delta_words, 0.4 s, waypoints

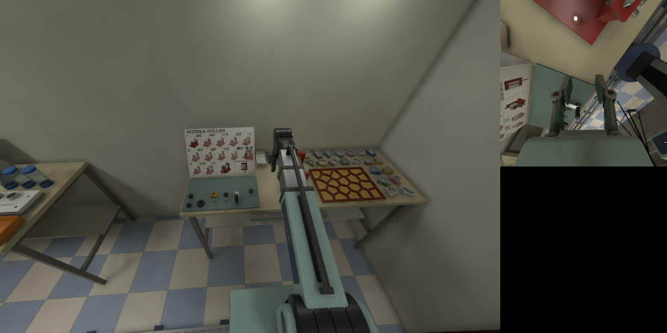R 138 632 611, 0 100 0, 51 0 -86, 40. Base. Camera 791, 0 69 72, 100 0 0

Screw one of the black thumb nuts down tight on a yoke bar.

R left 112 down 65 near 4 ccw 30 open 1
